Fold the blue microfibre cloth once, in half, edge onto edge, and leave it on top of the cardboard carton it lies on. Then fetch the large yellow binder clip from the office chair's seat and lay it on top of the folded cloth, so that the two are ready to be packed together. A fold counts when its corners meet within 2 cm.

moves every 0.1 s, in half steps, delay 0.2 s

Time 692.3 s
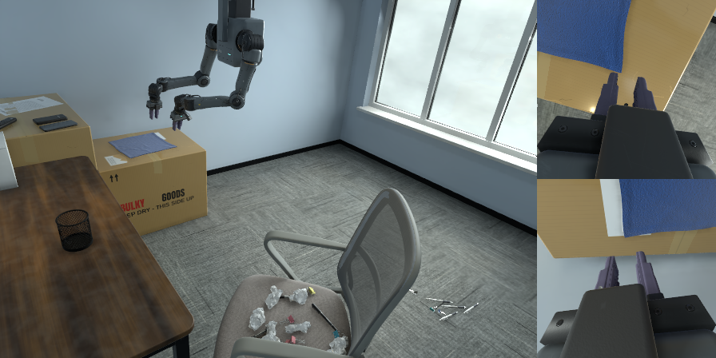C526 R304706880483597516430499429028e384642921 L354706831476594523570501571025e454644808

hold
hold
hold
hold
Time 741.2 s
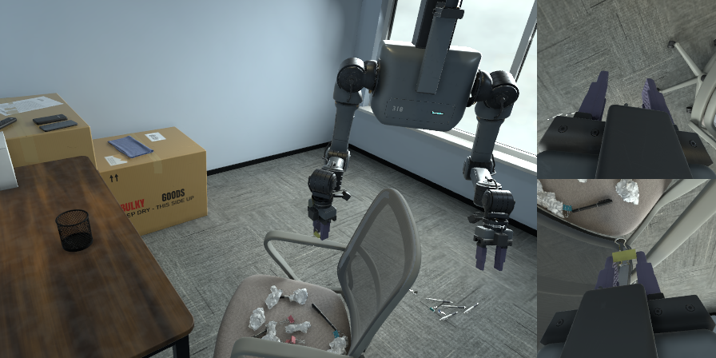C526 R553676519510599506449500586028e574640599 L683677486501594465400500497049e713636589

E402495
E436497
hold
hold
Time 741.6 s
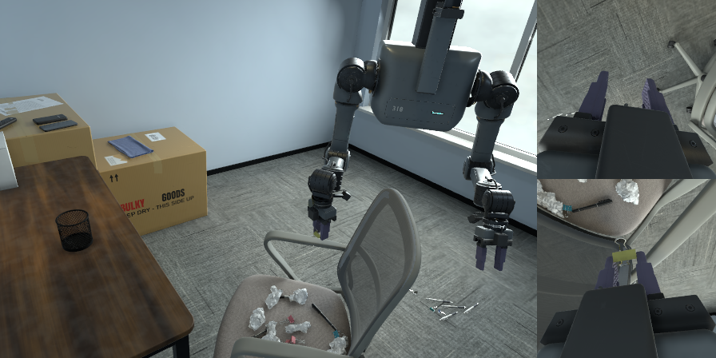C526 R553676519510599506449500586028e574640599 L683677486501594465400500497049e713636589

hold
hold
hold
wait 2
B499499500
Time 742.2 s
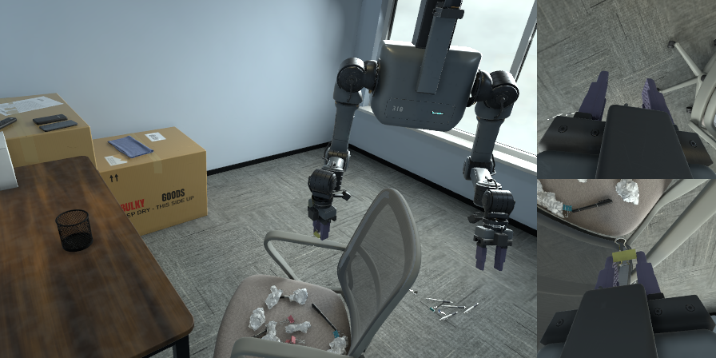C526 R553676519510599506449500586028e574640599 L683677486501594465400500497049e713636589

B497497500
B495495500
B492492500
B490489500
B487486500
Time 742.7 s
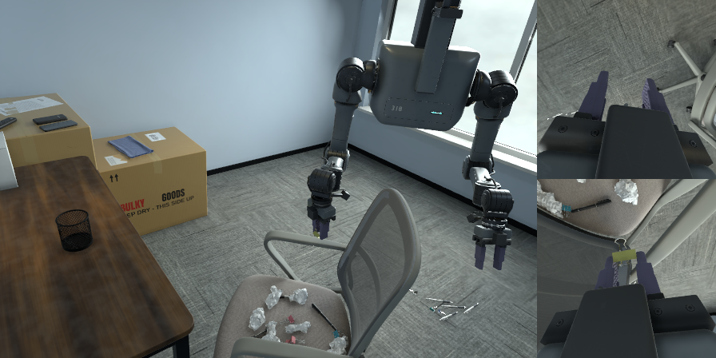C526 R552676520510599506449500586028e573640601 L682677487501594465400500497049e712637591

B484483500
B482481500
B480479500
B478476500
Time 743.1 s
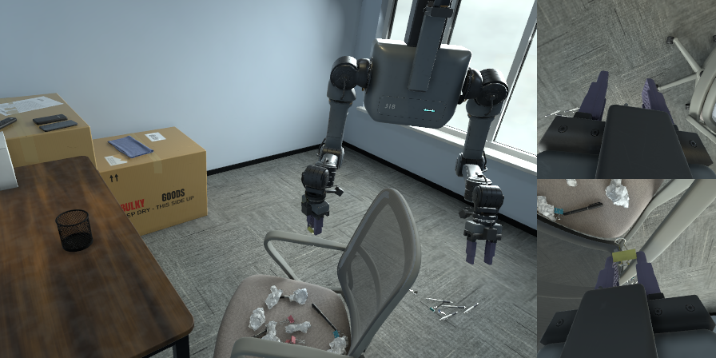C526 R547676527510599506449500586028e568640607 L677677494501594465400500497049e707637598

B476474500
B473471500
B471469500
B469467500
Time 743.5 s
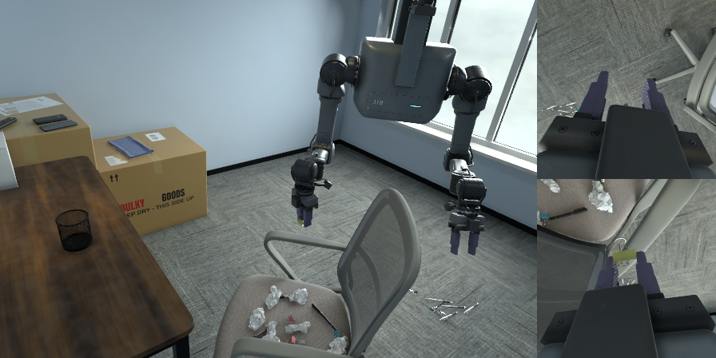C526 R539676538510599506449500586028e560640619 L669677506501594465400500497049e698637609

B467465500
B465463500
B463461500
B461459500
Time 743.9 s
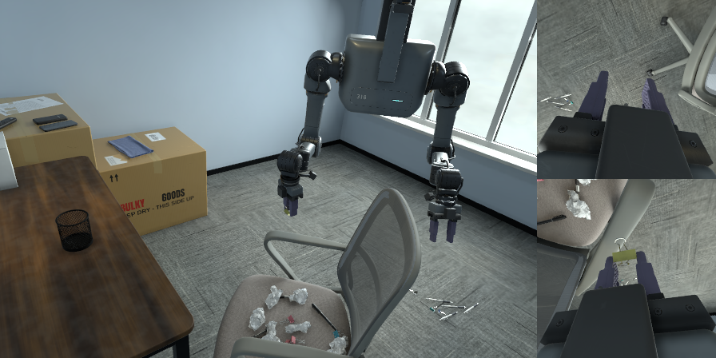C526 R527676555510599506449500586028e548640635 L657677522501594465400500497049e686637626

B460457501
B459455501
B457454500
B455453500
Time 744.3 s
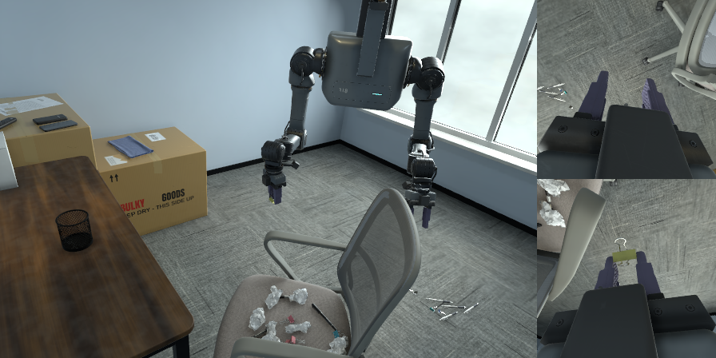C526 R512676575510599506449500586028e533640656 L642677543501594465400500497049e672637646

B454452500
B453450500
B453449500
B452449500
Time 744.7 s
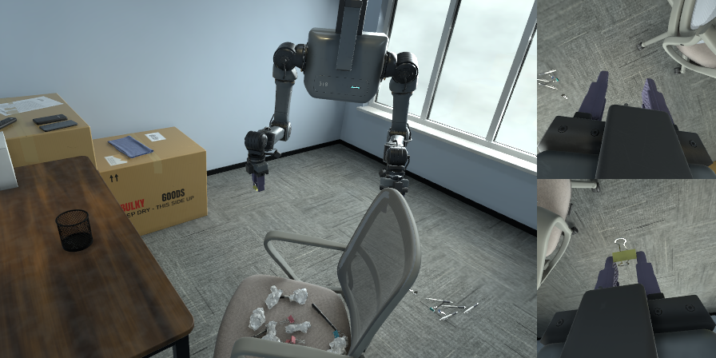C526 R495676599510599506449500586028e516640679 L625677567501594465400500497049e655637670

B451448500
B450447500
B450447500
B450447500
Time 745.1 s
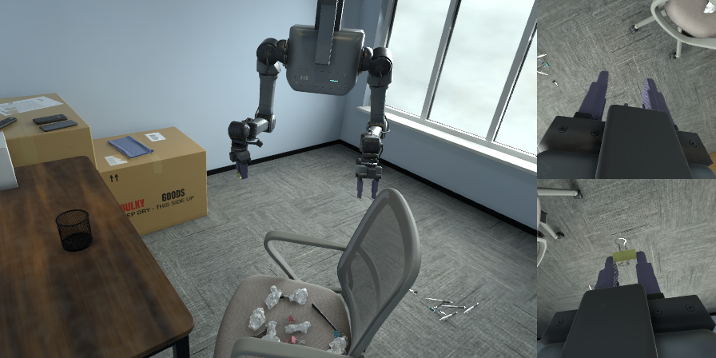C526 R476676624510599506449500586028e498640705 L606677592501594465400500497049e636637695

B450446500
B449446500
B449446501
B450447501
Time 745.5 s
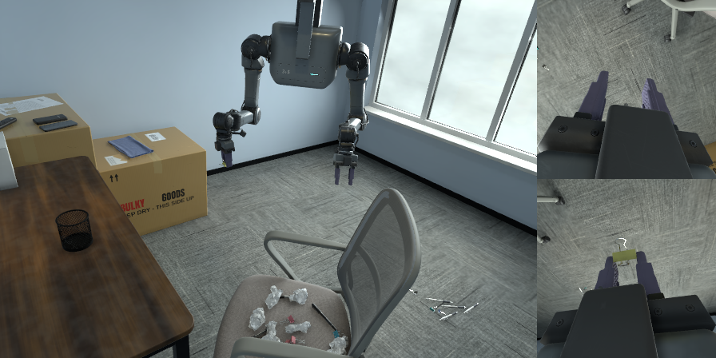C526 R457676651511599506449500586028e478640732 L587677619501594465400500497049e617637722

B450447500
B450447500
B451448500
B452449500
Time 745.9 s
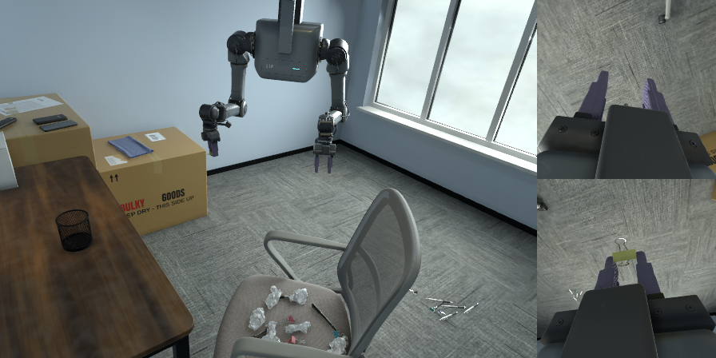C526 R438676678510599506449500586028e459640759 L568677646501594465400500496049e597637749

B453450500
B454451500
B455452500
B456453500
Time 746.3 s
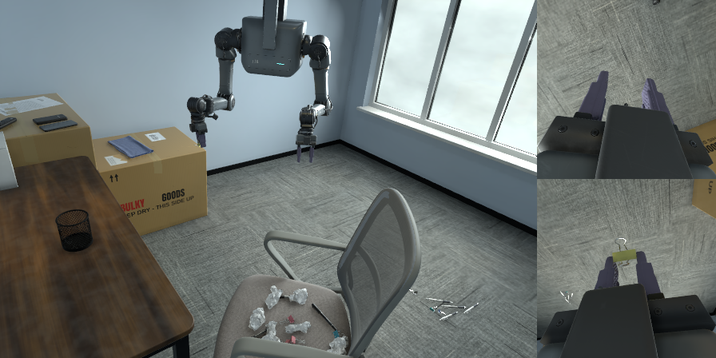C526 R419676704510599506449500586028e440640784 L549677672501594465400500496049e579636775

B457455500
B459456500
B460458500
B462460500
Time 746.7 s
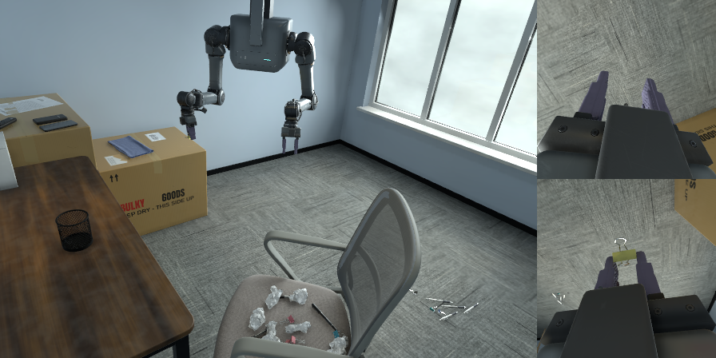C526 R402676728510599506449500586028e423640808 L532677695501594465400500496049e561637798

B464461500
B465463500
B467466500
B470468501
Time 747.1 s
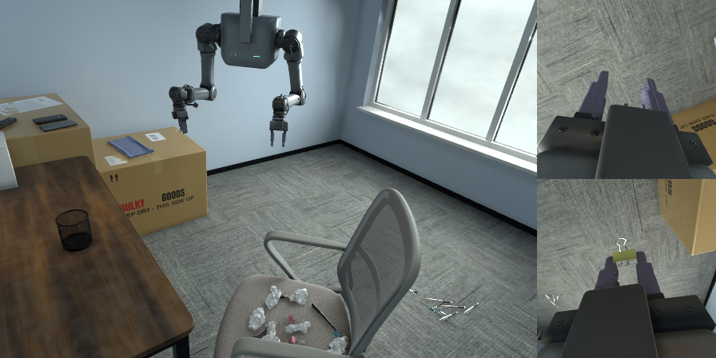C526 R387676748510599506449500586028e408640828 L517677716501594465400500496049e547636819

B472470501
B473472500
B476474500
B478477500
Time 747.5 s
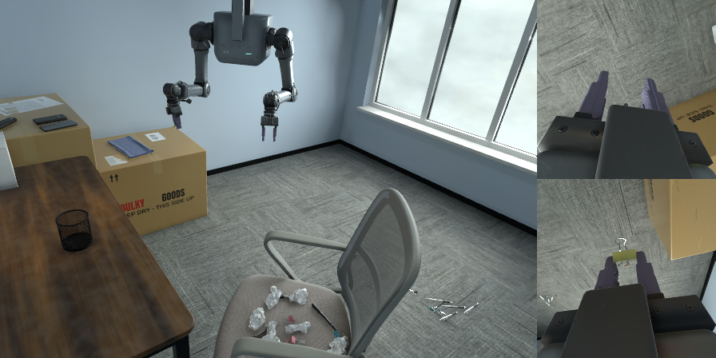C526 R375676764510599506449500586028e396640845 L506677732501594465400500496049e535636835

B480480500
B483482500
B486484500
B488487500
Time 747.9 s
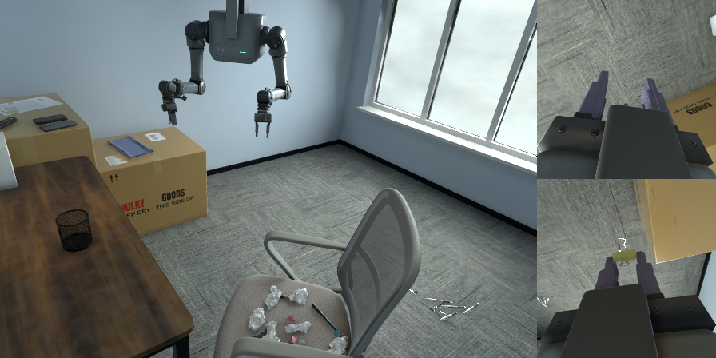C526 R366676776510599506449500586028e388640857 L497677744501594465400500496049e526636847

B490490500
B493493500
hold
hold
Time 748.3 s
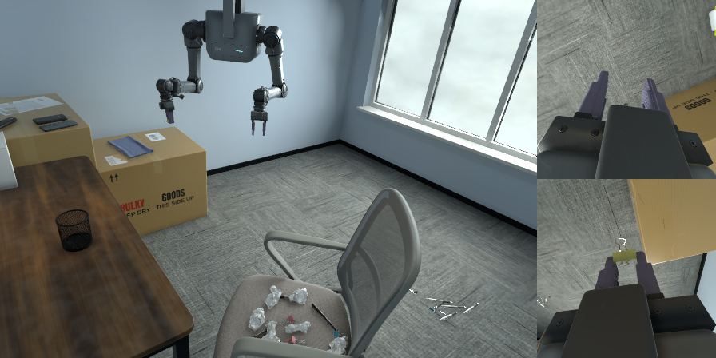C526 R361676783510599506449500586028e383640863 L492677751501594465400500496049e521636854

hold
hold
hold
hold
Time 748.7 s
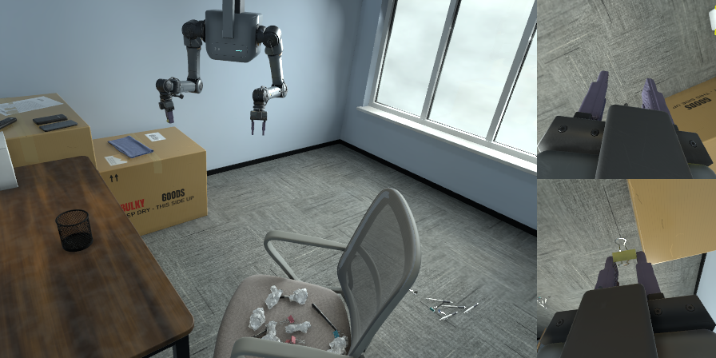C526 R361676783511599506449500586028e382640864 L492677751501594465400500496049e521636855

hold
hold
R488506505500506498500
R473514510500514498500
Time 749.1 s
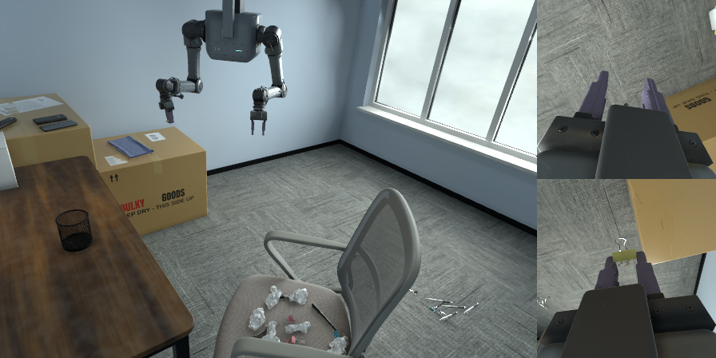C526 R361676783510599506449500586028e382640864 L491677751501594465400500496049e521636855

R459522515499522498500
R448528520499530496500
R443532523499534496500
R441534522499534496500
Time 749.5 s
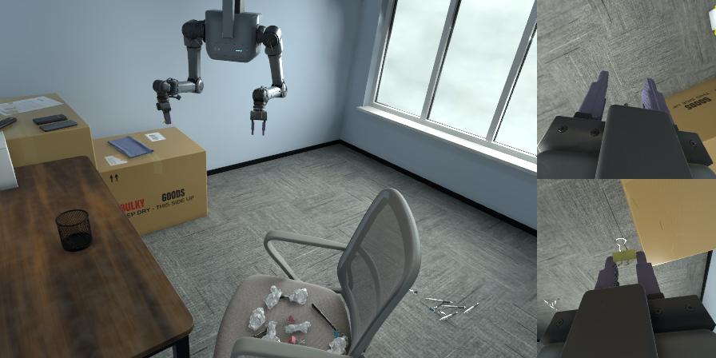C526 R356679785513599505458501591028e384640864 L491677751501594465400500496049e521636855

R438534524499534496500
R439532522499534496500
R439532522499534496500
R439534522499534496500
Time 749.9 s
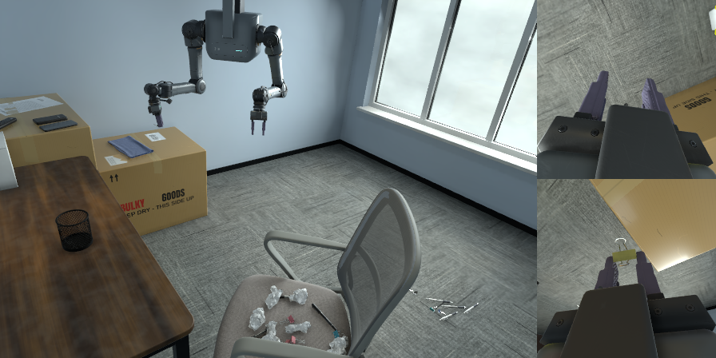C526 R343687791518598500483503599028e387640861 L492677751501594465400500496049e521636855

R437532521499534496500
R437532521499534496500
R437532521499534496500
R439532522499534496500
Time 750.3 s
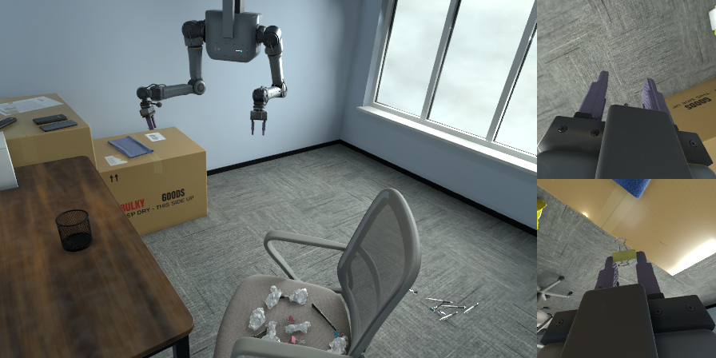C526 R329694796522597494510504599028e387640854 L492677751501594465400500496049e521636855

R437532523499532496500
R437532523499534496500
R437532521499534496500
R437532521501534496500
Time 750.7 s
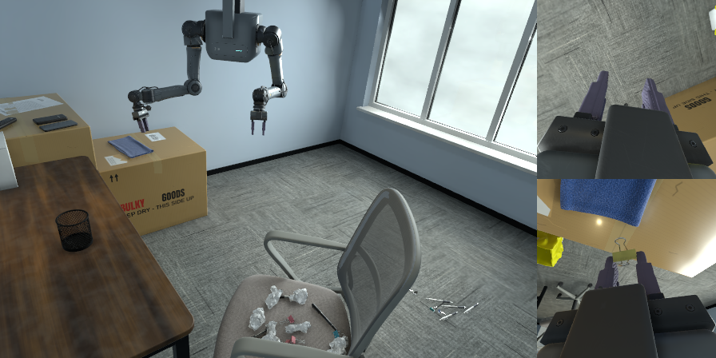C526 R315702801524596487536504593028e382638844 L492677751501594465400500496049e521636855

R437532523501534496500
R437532523499534496500
R441532520499532496500
R448532518499528496500
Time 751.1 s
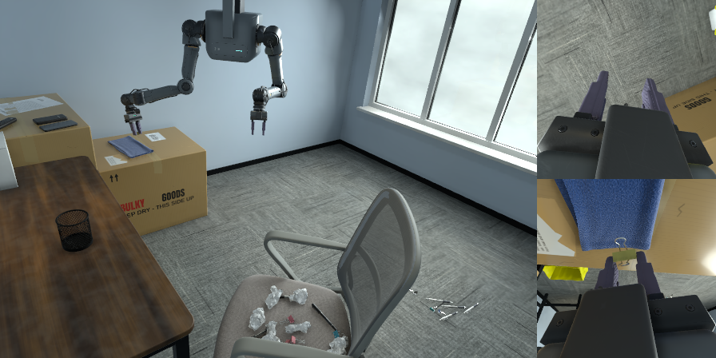C526 R301709806523595480559502580028e371636836 L492677751501594465400500496049e521636855

R457536516500524498500
R464542512500520498500
R478550505500512498500
R492554500500506500500
